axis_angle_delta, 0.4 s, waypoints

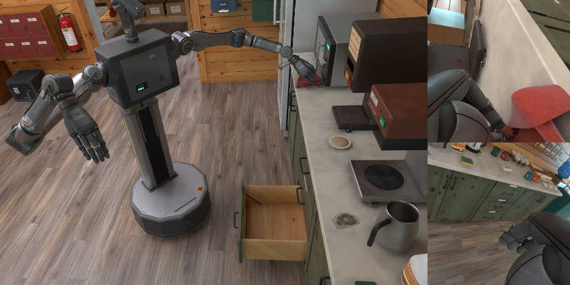R 568 -449 1261, 0 0 -100, 100 0 0, 114, tips 18 -13 147, 25 124 148, 5 125 149, -15 125 145, -33 123 122. L 503 910 935, 33 58 -75, -88 48 -2, 0, tips 18 -45 149, 20 -63 150, 8 -54 75, -12 -51 66, -26 -50 60. Camera 1554 -623 1947, -64 44 -63, 63 77 -10

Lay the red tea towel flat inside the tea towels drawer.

right position: 0.0 0.0 0.0; rotation: 0.72 -0.59 -0.36 0.1
left position: 2.8 -2.1 5.2; rotation: 0.06 0.09 0.99 5.7; gripper: 0.0; thumb: 0.1 -1.6 -0.5; index: 0.3 1.6 -0.6; middle: 0.0 0.0 0.0; ring: 0.0 0.0 0.0; little: 0.0 0.0 0.0
